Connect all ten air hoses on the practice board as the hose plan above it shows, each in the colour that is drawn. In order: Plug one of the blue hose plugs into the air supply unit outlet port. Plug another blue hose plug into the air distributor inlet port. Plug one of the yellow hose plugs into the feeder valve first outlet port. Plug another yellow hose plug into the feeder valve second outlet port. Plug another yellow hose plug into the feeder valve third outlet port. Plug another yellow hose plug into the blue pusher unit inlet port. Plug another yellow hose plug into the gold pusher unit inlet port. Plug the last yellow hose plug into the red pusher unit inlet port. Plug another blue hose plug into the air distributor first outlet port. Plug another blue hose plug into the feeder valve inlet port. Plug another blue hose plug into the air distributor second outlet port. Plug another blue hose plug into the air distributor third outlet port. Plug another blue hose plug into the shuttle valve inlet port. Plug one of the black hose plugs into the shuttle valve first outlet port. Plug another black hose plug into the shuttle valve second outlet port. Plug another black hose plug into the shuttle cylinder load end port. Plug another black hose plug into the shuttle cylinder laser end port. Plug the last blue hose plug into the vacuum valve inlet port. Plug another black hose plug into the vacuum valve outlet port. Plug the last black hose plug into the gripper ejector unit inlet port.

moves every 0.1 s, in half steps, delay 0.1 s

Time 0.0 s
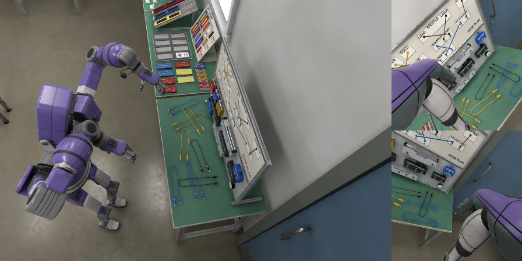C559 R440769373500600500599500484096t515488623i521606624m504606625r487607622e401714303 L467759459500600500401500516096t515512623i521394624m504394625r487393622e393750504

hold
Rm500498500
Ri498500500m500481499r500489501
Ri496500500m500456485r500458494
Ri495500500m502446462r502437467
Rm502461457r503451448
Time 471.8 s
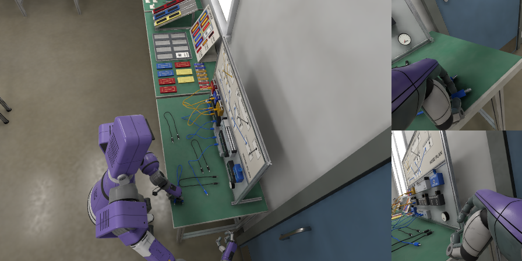C559 R570865305474550582572453551012t518528606i518566608m506543574r490540566e507814259 L504896359503597477401506514001t518463605i518439607m506457569r490459561e434843435

L500504500m500500497r500499498
Lt500498500r500499498
Li500502500m500499498
L500502500r500499499
Lm500499499
hold
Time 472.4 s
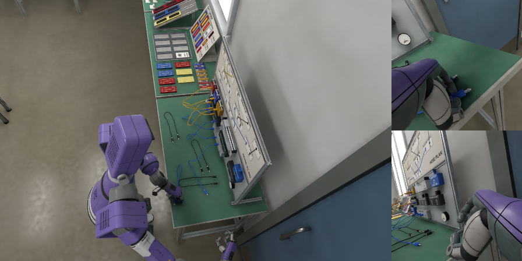C559 R570865305474550582572453551012t518528606i518566608m506543574r490540566e507814259 L503896359503597477401506514001t517463605i518439607m506455565r490458558e434843435

hold
L500494500
L499486499m500501502r500501501
L499482499i500503499m500501503r500501502
L499482499t501498499r500501502
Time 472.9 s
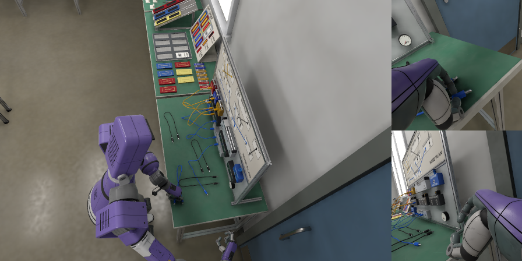C559 R570865305474550582572453551012t518528606i518566608m506543574r490540566e507814259 L503894358502597477401506514000t518463606i518440607m506456566r490458558e434843435

L500482500t501497498i501503499
L501484501t501496498i501504499
L501490501t500495498i501505498m500500499
Lt500495497i501506497m500499498r500499499
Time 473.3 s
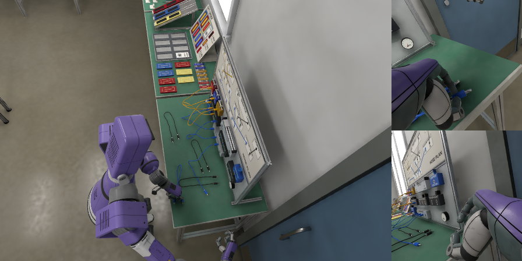C559 R570865305474550582572453551012t518528606i518566608m506543574r490540566e507814259 L503891358503597477401506514000t518462606i519440607m506456567r490459560e435843436

Lt500497498i500504498m500500497r500499498
L500500500m500500497r500499497
L500496500m500499498
L503484506500496500500m500499498r500499498
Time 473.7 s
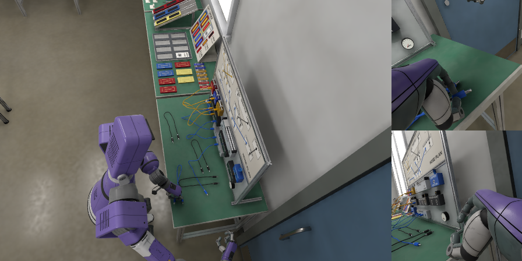C559 R570865305474550582572453551012t518528606i518566608m506543574r490540566e507814259 L503890358503597477401506514000t518463605i518440607m506456564r490458557e435843436

L509468514500492500500
L514452526500484500500
L520444540500478500500
L522454553499472501500t500496498e501488517
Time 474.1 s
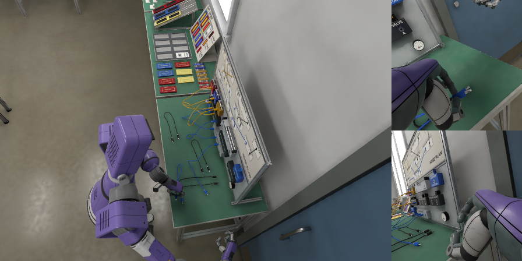C559 R570865305474550582572453551012t518528606i518566608m506543574r490540566e507814259 L506882363505597477400506505000t518463605i518440607m506455563r490457556e435842437

L525470561497468500500
L524482563499468499500
L521486563500466500500
L521486566500466500500
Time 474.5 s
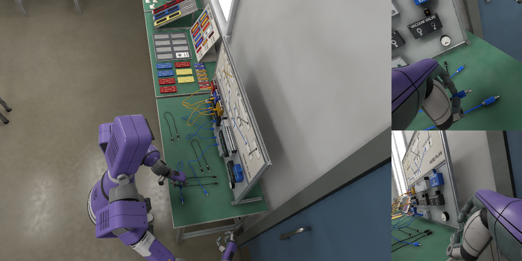C559 R570865305474550582572453551012t518528606i518566608m506543574r490540566e508814259 L511876376510597477402506481000t518463605i518440607m506455563r490457556e433840440

L523488567500466500500i501504498
L523490567500466500500e499494510
L524490560500468500500
L528492553500466500500t500496499
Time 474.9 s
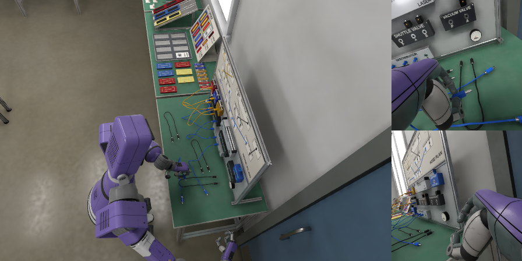C559 R570865305474550582572453552012t518528606i518566608m506543574r490540566e507814259 L516873391515597480410505457000t518463605i518440607m506455563r490457556e432838442

L529496545499466499500
L529500545500466497500
L527504547501466499500
L527504547500466500500
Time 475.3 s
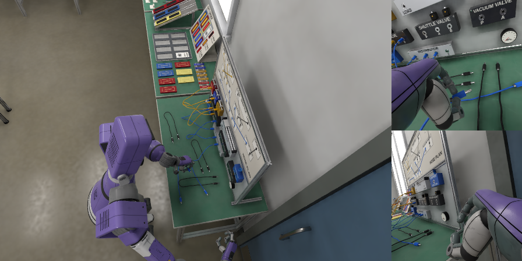C559 R570865305474550582572453551012t518528606i518566608m506543574r490540566e507814259 L522873402521596484424506435000t518462606i518440607m506455563r490457556e434840440

L527502547500468500500e523508486
L526502546500468500500
L525502547500466500500
L526500546500466500500t500495498
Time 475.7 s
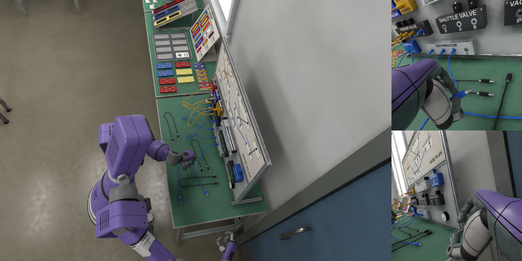C559 R570865305474550582572453551012t518528606i518566608m506543574r490540566e507814259 L529873414524596490446505416000t518462606i518440607m506455563r490457556e439843435

L530502544501466499500t500496498
L536506541500466500500
L540512537500466500500
L542516531500466500500e551504471
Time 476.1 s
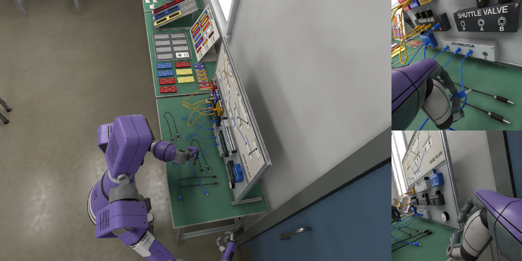C559 R570865305474550582572453552012t518528606i518566608m506543574r490540566e507814259 L535874422526596495466504406000t518462606i518440607m506455563r490457556e445845431

L545518525497466500500t501494496i501506497
L548516525497466500500t501493496i501507497
L548516525499468501500t501492495i501508496
L551514525500468500500t501491495
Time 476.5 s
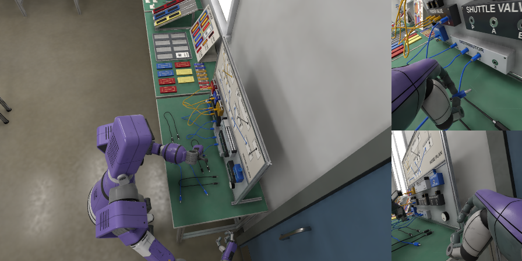C559 R570865305474550582572453552012t518528606i518566608m506543574r490540566e507814259 L547879429526597501494502400000t518462606i518441607m506455563r490457556e460845422

L552516523499468499500t501490494i502509495
L560516520499470499500
L569516517500476500500i502510495
L557512512500484500500
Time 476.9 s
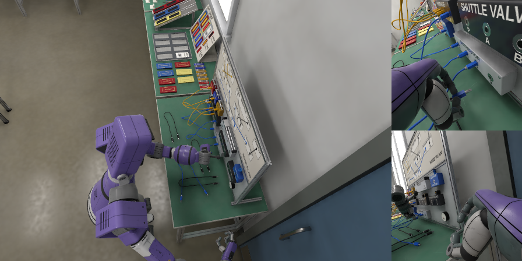C559 R570865305474550582572453552012t518528606i518566608m506543574r490540566e507814259 L558882433526597505514501401000t518462606i519440607m506455563r490457556e472842416

L536506511499490499500
L517502508
Lt501491495i501508496
Lt501495497i501505497
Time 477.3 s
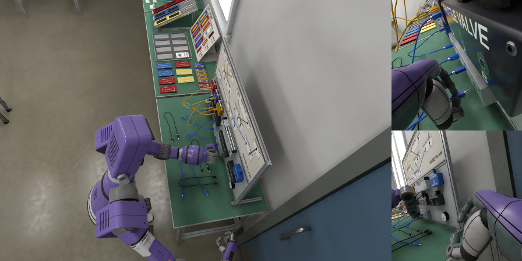C559 R570865305474550582572453552012t518528606i518566608m506543574r490540566e507814259 L565883435525597506520500402000t518462606i518441607m506455563r490457556e482836412

Lt501496498i501504498
hold
hold
hold
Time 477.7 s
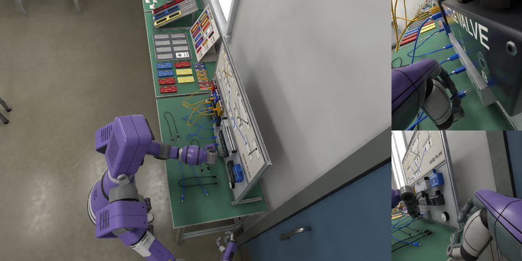C559 R570865305474550582572453551012t518528606i518566608m506543574r490540566e507814259 L565883435526596506520501402000t518462606i519441607m506455563r490457556e482836412

hold
hold
hold
hold
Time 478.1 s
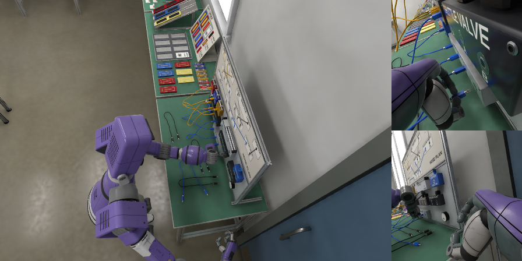C559 R570865305474550582572453551012t518528606i518566608m506543574r490540566e507814259 L565883435526596506520501402000t518462606i519441607m506455563r490457556e482836412

Lt500495497
hold
Lt500493496i501506497
L503498500501502501500i501507497
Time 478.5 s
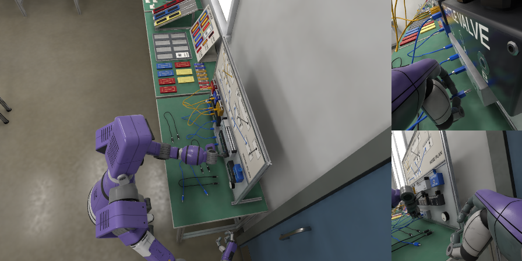C559 R570865305474550582572453551012t518528606i518566608m506543574r490540566e507814259 L565883435526596506520501402000t518462606i519441607m506455563r490457556e482836412

L504494501
L504494501
L504496501499502501500t501492496
L504496501
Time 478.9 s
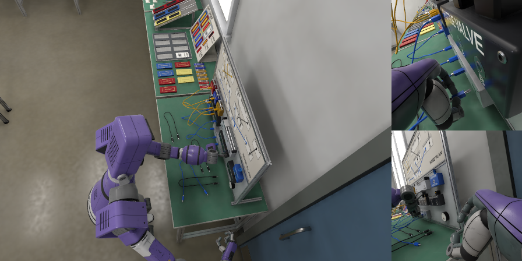C559 R570865305474550582572453551012t518528606i518566608m506543574r490540566e507814259 L566882435525597506519501402000t518462606i518441608m506455563r490457556e483836412

L504496501
hold
L500498500
hold
